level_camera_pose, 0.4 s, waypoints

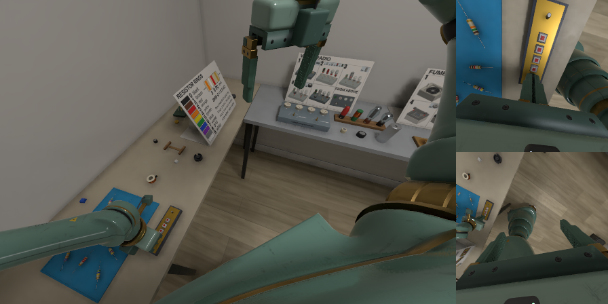R 91 144 280, 0 100 0, 91 0 41, 110. L -246 561 94, 0 100 0, 93 0 -35, 3. Base. Camera 606, 0 77 64, 100 0 0
R523536320500600500591500541110 L439640273500600500593500465003 B500500500

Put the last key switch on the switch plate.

L438641274500600500593500464000
